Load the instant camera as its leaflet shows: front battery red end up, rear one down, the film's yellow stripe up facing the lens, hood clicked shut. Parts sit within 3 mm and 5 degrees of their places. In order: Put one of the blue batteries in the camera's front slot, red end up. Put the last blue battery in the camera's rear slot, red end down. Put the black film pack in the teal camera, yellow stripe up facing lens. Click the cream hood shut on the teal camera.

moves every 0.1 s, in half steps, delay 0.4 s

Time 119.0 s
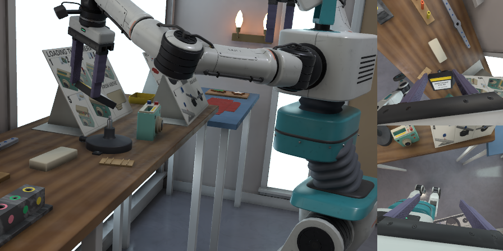C514 R576526641500600500555500583128e629486686 L437556550483597520431474567080e495526489

L536480582484520525500e489476547
L542492581484522525500e491480545
L546500581484522527500e491486549
L546504579484520527500e492486555
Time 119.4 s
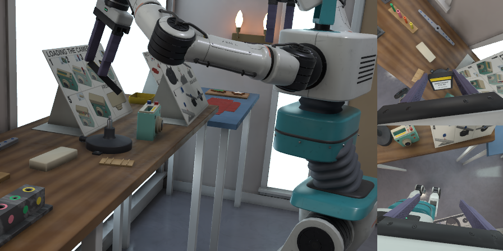C514 R576526641500600500555500583128e629486686 L440547565467594512447472580080e492521498

L546508577484520525500e498470556
L546512577484520525500e501470564
L546512577484520525500e505468568
L546514577484520525500e511464573
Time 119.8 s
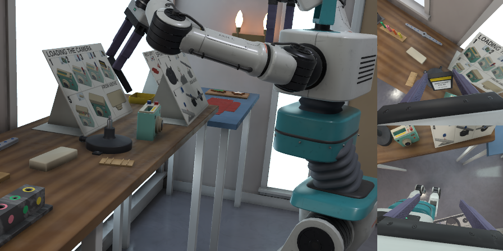C514 R576526641500600500555500583128e629487686 L449545583449586506466473590080e490517508

L548516577484520527500e518460579
L545518575484520527500e522466583
L543524573484520527500e522482587
L541534565484520525500
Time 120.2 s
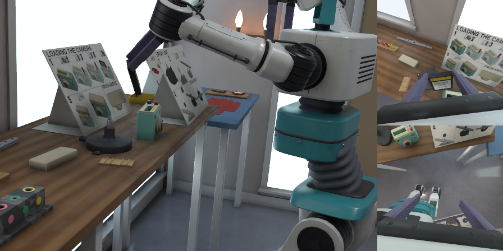C514 R576526641500600500555500583128e629486686 L459548600434575504485481597080e490510522

L529540546485516519500
L516540527491512513500
L505530512496506506500
L502520502498502502500
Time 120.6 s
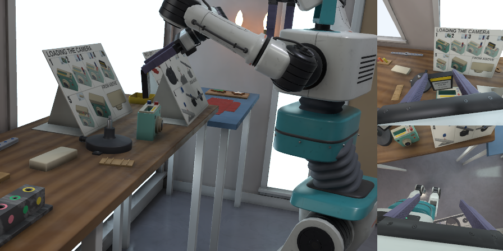C514 R576526641500600500555500583128e629486686 L469553617420560506502492600080e494504541

L502512500
hold
hold
hold
